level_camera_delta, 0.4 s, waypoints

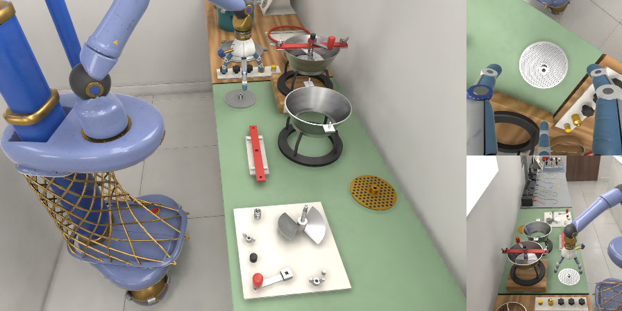R 33 650 1098, 2 100 1, -5 -1 100, 142, tips 0 -82 147, 71 41 147, -71 41 147. Base. Camera 755, 0 70 71, 100 1 0

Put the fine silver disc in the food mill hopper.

R498513498500500500482t500513500i489494500m511494500
